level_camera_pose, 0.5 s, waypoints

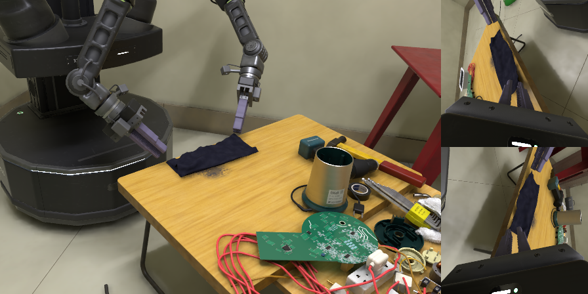R -128 586 970, 74 67 -4, 67 -74 -11, 14. L 88 587 1126, -19 67 -72, 12 74 66, 14. Camera 937, 3 50 86, 100 -6 0
R468647492574567496567426489014 L522647531481567428512574566014

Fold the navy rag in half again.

R457637482563576484565437457030 L518639524499574433469564570024
